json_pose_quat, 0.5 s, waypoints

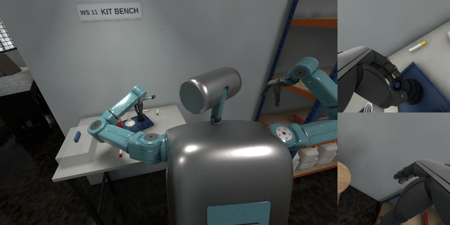R 415 -386 223, 0 0 -100, 100 0 0, 96, tips 15 -12 123, 21 106 124, 4 106 125. L 611 353 72, 0 0 -100, -89 -46 0, 28, tips 15 -25 124, 24 -67 125, 6 -67 126. Base. Camera -272 187 616, 85 -3 -53, -6 -100 -4
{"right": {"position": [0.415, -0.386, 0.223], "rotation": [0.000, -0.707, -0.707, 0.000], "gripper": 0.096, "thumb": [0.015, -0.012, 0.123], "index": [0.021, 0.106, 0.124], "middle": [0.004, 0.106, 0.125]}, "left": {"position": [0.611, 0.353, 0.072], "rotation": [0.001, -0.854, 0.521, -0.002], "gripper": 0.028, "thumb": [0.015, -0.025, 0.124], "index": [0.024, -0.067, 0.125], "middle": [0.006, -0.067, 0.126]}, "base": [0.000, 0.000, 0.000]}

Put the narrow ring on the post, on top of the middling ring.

{"right": {"position": [0.414, -0.386, 0.222]}, "left": {"position": [0.611, 0.353, 0.062], "rotation": [-0.004, -0.856, 0.517, 0.000], "gripper": 0.013, "thumb": [0.015, -0.032, 0.123], "index": [0.023, -0.065, 0.124], "middle": [0.006, -0.062, 0.124]}, "base": [-0.001, 0.000, 0.000]}
